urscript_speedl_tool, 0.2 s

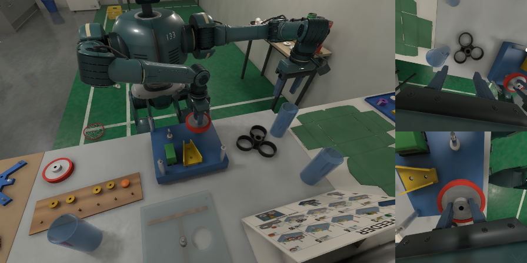R 7 541 541, 0 100 0, -37 0 93, 36. L 329 401 546, 0 100 0, -97 0 -26, 60. Base. Camera 693, 1 76 65, 100 -1 0

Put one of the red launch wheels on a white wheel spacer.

speedl(in_tool([0.001, -0.002, 0.011, 0.00, 0.00, 0.00]), a=5) # right
rq_move(255) # right
speedl(in_tool([0.000, 0.000, 0.000, 0.00, 0.00, 0.00]), a=5) # left
rq_move(117) # left
set_base([0.000, 0.000, 0.00])
